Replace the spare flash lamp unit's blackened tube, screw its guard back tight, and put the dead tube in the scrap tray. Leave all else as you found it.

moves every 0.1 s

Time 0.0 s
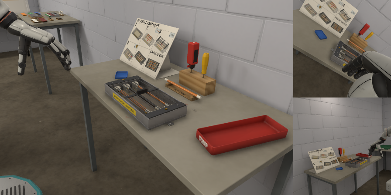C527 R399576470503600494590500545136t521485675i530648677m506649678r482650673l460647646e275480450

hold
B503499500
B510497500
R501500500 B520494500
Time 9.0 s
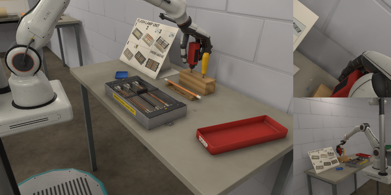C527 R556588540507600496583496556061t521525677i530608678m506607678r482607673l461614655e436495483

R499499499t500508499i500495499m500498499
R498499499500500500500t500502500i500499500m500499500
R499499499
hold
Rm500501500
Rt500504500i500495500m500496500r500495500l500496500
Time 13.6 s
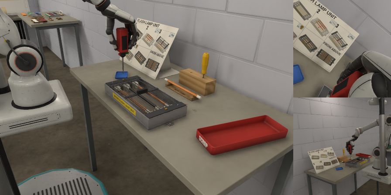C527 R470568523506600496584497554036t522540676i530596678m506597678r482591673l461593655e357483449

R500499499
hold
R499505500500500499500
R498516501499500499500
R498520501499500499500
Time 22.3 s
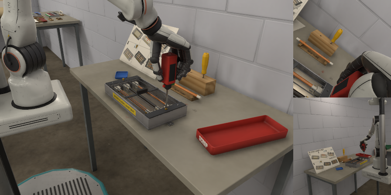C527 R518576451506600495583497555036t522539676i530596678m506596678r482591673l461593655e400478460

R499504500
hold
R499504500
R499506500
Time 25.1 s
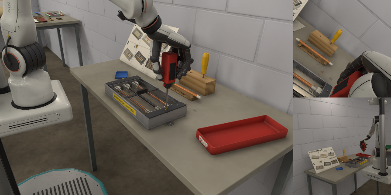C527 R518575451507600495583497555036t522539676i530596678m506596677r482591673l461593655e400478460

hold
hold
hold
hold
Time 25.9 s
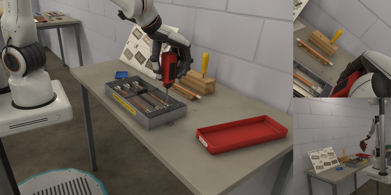C527 R518575451506600495583498555036t522539676i530596678m506596677r482591673l461593655e400478460

R501483503t504531490
R506483518
R513485535
R518488545500501500500
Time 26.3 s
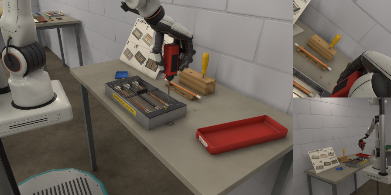C527 R521568459506600495583498555036t522539676i530596678m506596677r482591673l461593655e399478461

R520490549
R521494549
R522497549
R522500548
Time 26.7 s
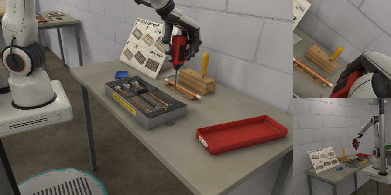C527 R530566480505600495584499554036t523539676i530596678m506596677r482591673l461593655e405479464

R522500547
R521499548501499498500
R520498550
R520499548
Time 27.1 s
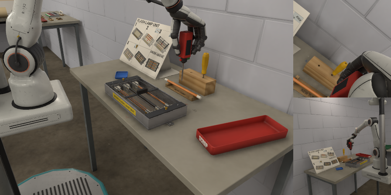C527 R540567502505600495583499555036t523539676i530596678m506596677r482591673l461593655e414482468

R521500548
R521500548
R520500548501499499500
R518499546
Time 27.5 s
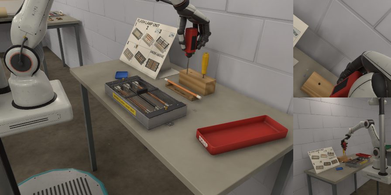C527 R549567523505600495583499556036t523539676i530596678m506596677r482591673l461593655e425487475

R517499544t502531490
R514498535
R511498525
R505498511
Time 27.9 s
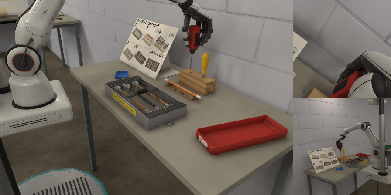C527 R555568539505600495583499556036t522539676i530596678m506596677r482591673l461593655e433493482

R501498503
hold
hold
hold
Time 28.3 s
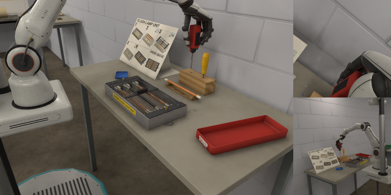C527 R556568540506600495583498556036t522539676i530596678m506596677r482591673l461593655e433493482

hold
hold
R499498498
R499498497
hold
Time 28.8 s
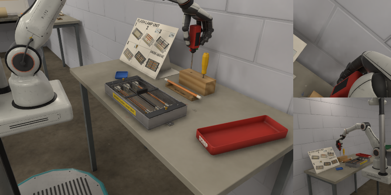C527 R556568540506600495583498556036t522539676i530596678m506596677r482591673l461593655e433493482

hold
hold
R501507499499499500500
R502517499499498500500
R501524499
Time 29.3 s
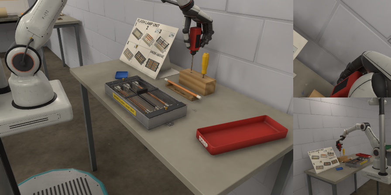C527 R556572539506600495582498557036t522539676i530596678m506596677r482591673l461593655e435494482

R500524498
R499525499t501531490i499478493
R499526499
R499521500
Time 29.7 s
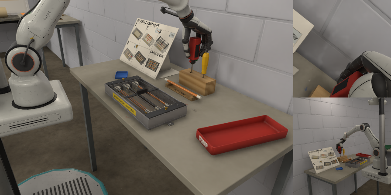C527 R557583539506600495582498557036t522539676i530596678m506596677r482591673l461593655e437495483

R499514500
R499506500
R499500499500500499500
hold
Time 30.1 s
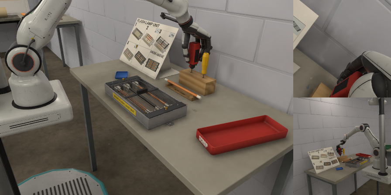C527 R557588539506600495582498557036t522539676i530596678m506596677r482591673l461593655e438496483

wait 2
Rt501524493i499484495m500491496
Rt500508498i500494499m500497499
Rt500499500i500501500m500501500l500501500
R500494499t500499500r500502500l500502500
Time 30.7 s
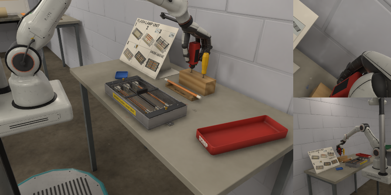C527 R557588539506600495582498557039t522536676i530597678m506597678r482591673l461594655e437496483

R501482497t500499500i500502500m500502500r500503500l500503500
R503469492t500499500i500502500m500502500r500504500l500503500
R510461482t500494500i500506500m500506500r500507500l500507500
R518460472t500488500i500511500m500511500r500514500l500516500
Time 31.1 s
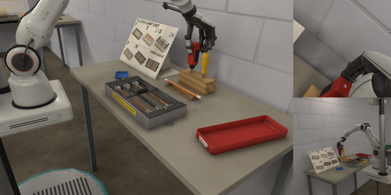C527 R560574534507600495582497557048t522533676i530602678m506602678r482597673l461600655e436495481

R523465462500502501500t500484500i500515500m500515500r500519500l500520500
R519473457500506500500t500483500i500516500m500517500r500520500l500519500
R497483463500514499500i500510500m500510500
R473489475500521498500l500505499
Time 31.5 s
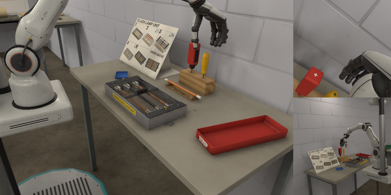C527 R564564518506600495590497544083t521515676i530619678m506619678r482619673l461622655e436494476

R460495487499523498500
R459499494499522498500
R460503495499521499500
R459506493498521500500
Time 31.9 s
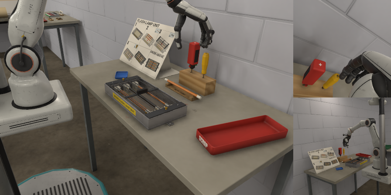C527 R547564514507600493599494511084t522514676i530619678m506619678r482620673l461622655e416483474

R459509490498521500500
R460513486499522500500
R459518483499523500500
R458521481498524500500
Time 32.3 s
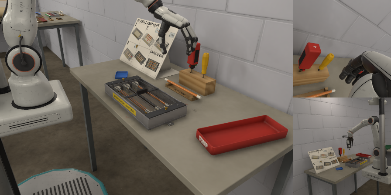C527 R530570507506599491597492477084t522514676i530619678m506619678r482620673l461622655e402479472

R457523479498525500500
R458523478499525500500
R459523478499525500500
R459522478499525500500
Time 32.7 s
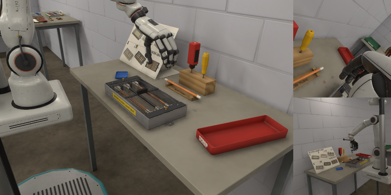C527 R512580497505599489581490442084t522514676i530619678m506619678r482620673l461622655e395477470

R460522478499525500500
R460526478499524500500
R463530480499522501500
R476530487499514501500
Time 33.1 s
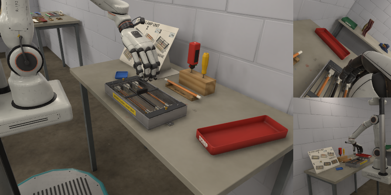C527 R497591488502599488556489418084t522514676i530619678m506619678r482620673l461622655e393477470

R488526493499507501500
R496516497
R498506499
hold
hold
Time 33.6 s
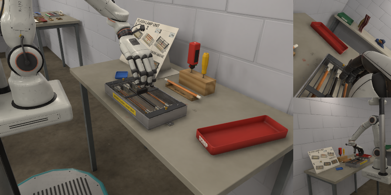C527 R495597487501599487554489417084t522514676i530619678m506619678r482620673l461622655e397478472

hold
hold
hold
R500500500
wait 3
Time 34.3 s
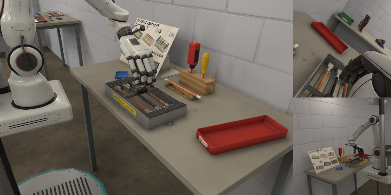C527 R496597487501599487554489417084t522514676i530619678m506619678r482620673l461622655e397478473

R498512500t500508500i500495500m499495500r500494500l500493500
R497523500500500501500t500513500i500489500m499489500r500489500l500487500
R498524500t500513500i500488500m500488500r500488500l500487500
R500517500t500511500i500488500m500488500r500488500l500487500
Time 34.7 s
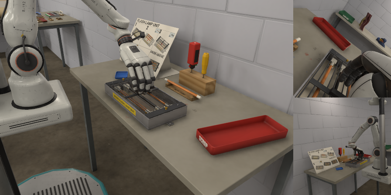C527 R495605487500599487554489417061t522526676i530608678m506608678r482608673l461609655e401479475

R500508499t500509500i500487500m500488500r500488500l500487500
R500502499t500508500i500487500m500488500r500488500l500487500
Rt500509500i500487500m500488500r500487500l500495500
Rt500509500i500494500m500495500r500494500l500495500
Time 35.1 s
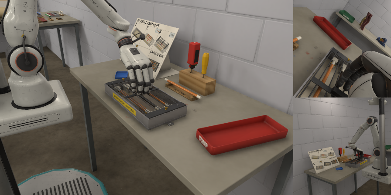C527 R495607487500599487554489417034t522537677i530592678m506593678r482593673l461596655e403479476

Rt500509500i500496500m500495500r500495500
Rt500502499i500496499m500498500
Rt501511497i499491498m500494499
Rt499503500i500496500m500496500r500496500l501495500
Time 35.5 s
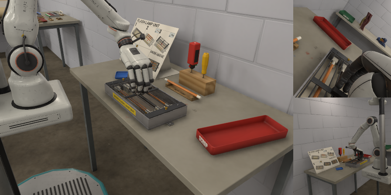C527 R495607487500599487554489417019t522546675i530584677m506588677r482590673l460593655e403479476

Rt499501501i500497501m500495500r500494500
R500500500500500499500t499499502i500498501m500496501r500494500l500495500
Rt500502501i500495500m500495500r500494500l500496500
R500499499t500505500i500494500m500495500r500494500l500496500
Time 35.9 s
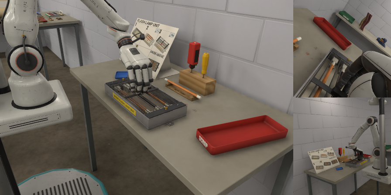C527 R495607487501599487554489417015t521547677i530582679m506583678r482582673l461587655e403479476

Rt500506500i500499500m500498500r500494500l500496500
Rt500506500m500500499r500494500l500496500
Rt501512496i499492497m500496498l500493500
Rt502525490i499483494m501492496
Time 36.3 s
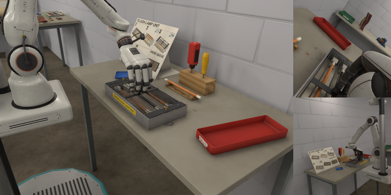C527 R495606487501599487554489417010t522550677i530581678m505582678r482575673l461580655e403479476

Rt504535484i499477491m501488495
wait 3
Rt503534486
hold
R500498500
hold
hold
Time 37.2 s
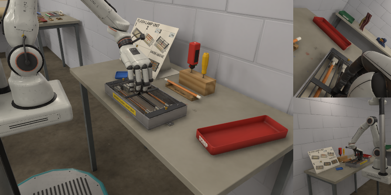C527 R495607487501599487554488416008t522552676i531580678m506581678r482575673l461578655e403479476

R500494499
R500490500
R499487500
R498484501
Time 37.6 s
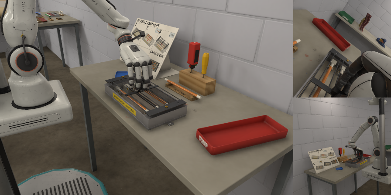C527 R495603487501599487554489416008t522552676i531580678m506581678r482575673l461578655e401479475

R494476506500501500500
R488473514500502500500
R479481527500504500500
R472494537500505501500
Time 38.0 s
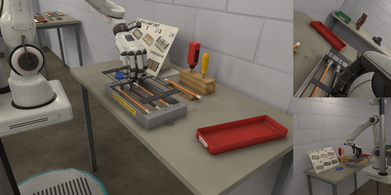C527 R488594496501599487550488414008t522552676i531580678m506582678r482575673l461578655e396478473

R470500542500506501500
R469501542500506501500
R468500541500506501500
R468499540501506501500
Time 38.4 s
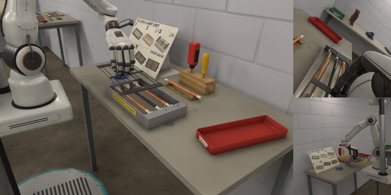C527 R475594514501599486542487410008t522552676i531580678m506582678r482575673l461578655e398479480

R467500541502507502500
R467501541501507502500
R467502542501506502500t504533486i497478491m500488495
R467502542501506501500
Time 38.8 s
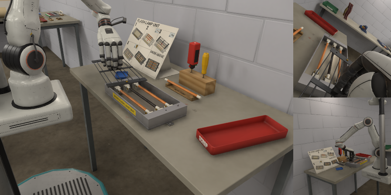C527 R461595532499599486533487406008t521552676i530580678m506581678r482575673l461578655e399481490

R468501540501506501500
R468499540501506501500
R468499539501506502500
R468499539501506502500
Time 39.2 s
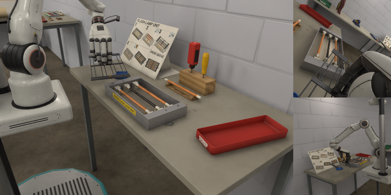C527 R446595550497599486524487404008t522552676i529581678m505581678r482575673l461578655e399486502

R469499540502506501500
R468499541502507501500
R467499541501507501500
R468501539501506501500
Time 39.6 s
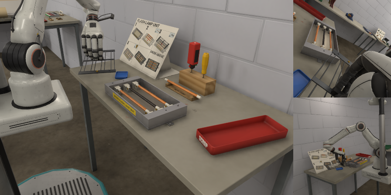C527 R432595568496599487514487402008t522552676i529581678m505581678r482575673l461578655e398493514

R471509535501505501500
R477520528501505501500
R486534517
R495541506
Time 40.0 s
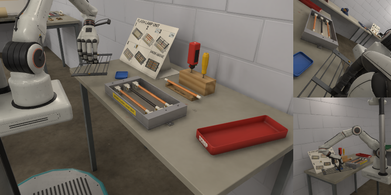C527 R424607578495599486509487401008t522552676i529581678m505580678r482575673l461578655e397502526

R499535500
R499524498
R500516498
R500512499
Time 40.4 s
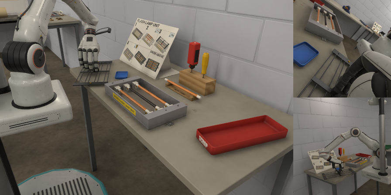C527 R424618578495599487509488401008t522552676i529581678m505581678r482575673l461578655e398506530

hold
R499500499
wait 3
Rt501517495i500488496m501494498
R500496499t500501500i500499500m500499500
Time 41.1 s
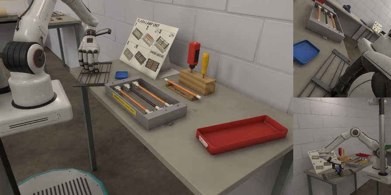C527 R424619578495599488509488401008t522552676i529581679m505581678r482575673l461578655e398507531

R500485499t500499500i500501500m500501500r500501500l500501500
R500472499t500499500i499502500m500502500r500502500l500502500
R501458496501499500500t500499499i500502499m500502499r500503500l500503500
R506453491500495500500t500496500i500506500m500505500r500510500l500509500
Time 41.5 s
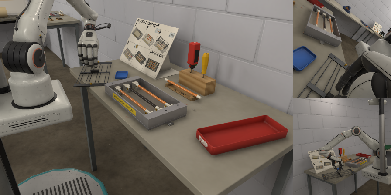C527 R424608578495599488509489401012t522550676i529583678m506583678r482577673l461579655e397502526

R518460478500487500500r500511500l500510500
R530473465499479500500i501503500l500508500
R535483459499475500500l500504500
R534488459499473499500
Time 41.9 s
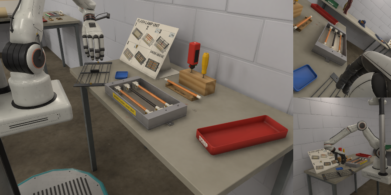C527 R436595566497599488537490408019t522547676i530587678m505586678r482588673l461590655e395489509

R532490461499473499500
R532490461499473499500
R532490461499473499500
R532490461499473499500
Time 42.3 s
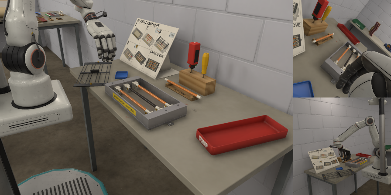C527 R450591550501599488571491430019t522546676i530587678m505586678r482588673l461590655e392480487

R531490463499473499500
R530491463499473499500
R529491462500474499500
R528491461500474498500
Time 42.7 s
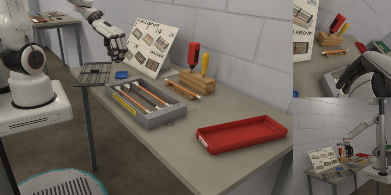C527 R463587535505599490593492464019t522546676i530587678m505586678r482588673l461590655e384477463

R528491462500475498500
R526492466500478499500
R524492470500481499500
R520493475500484498500
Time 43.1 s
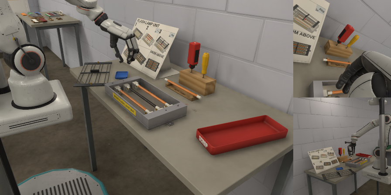C527 R475584520507599493600493498019t522546676i530587678m505586678r482588673l461590655e370479451

R517494478500486498500
R516495479500488499500
R516495480500489499500
R513497483500490499500
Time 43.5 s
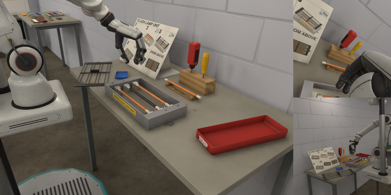C527 R482581512509599495598492518019t522546676i530587678m505586678r482588673l461590655e363480453

R511498485500492499500
R510499485500493499500
R510499485500493499500
R511499485500492500500
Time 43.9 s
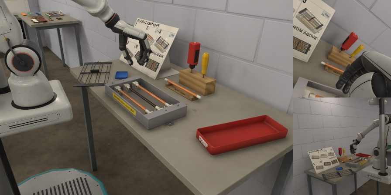C527 R487581506510599496595491530019t522546676i530587678m505586678r482588673l461590655e363480457

R511499486500492500500
R509504485500492500500
R505511484500492500500
R504514483500493499500
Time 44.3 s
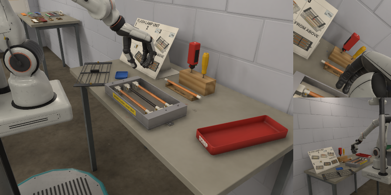C527 R491583499510599497590492542019t522546676i530587678m505586678r482588673l461590655e367479462

R504514483500493499500
R505514483500492500500
R504519483500492500500
R502531481500492500500
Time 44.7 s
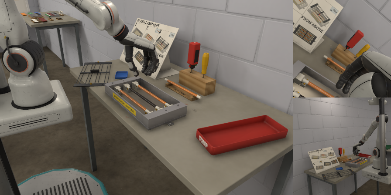C527 R493590492511599499585491552019t522546676i530587678m505586678r482588673l461590655e375477465

R500539480500492500500
R501536486500494500500
R501528494
R500517499
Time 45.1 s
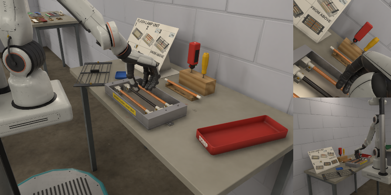C527 R493605487510599501580491559019t522546676i530587678m505586678r482588673l461590655e389477465

hold
hold
hold
hold
